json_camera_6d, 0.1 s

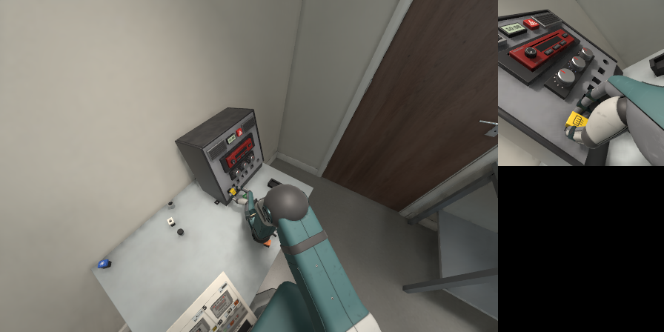R -76 127 809, -87 -30 38, 48 -64 60, 19, tips 16 30 124, 22 64 125, 4 64 125. Base. Head 42 48. Camera 789, 0 -67 -74
{"arm": {"position": [-0.076, 0.127, 0.809], "rotation": [-0.067, -0.708, -0.703, 0.483, -0.639, 0.598], "gripper": 0.019, "thumb": [0.016, 0.030, 0.124], "index": [0.022, 0.064, 0.125], "middle": [0.004, 0.064, 0.125]}, "base": [0.000, 0.000, 0.000], "head": [0.738, 0.837]}

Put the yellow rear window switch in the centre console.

{"arm": {"position": [-0.077, 0.127, 0.810], "rotation": [-0.041, -0.697, -0.716, 0.482, -0.641, 0.597], "gripper": 0.004, "thumb": [0.018, 0.051, 0.117], "index": [0.021, 0.050, 0.121], "middle": [0.005, 0.058, 0.123]}, "base": [0.000, 0.000, 0.000], "head": [0.738, 0.837]}
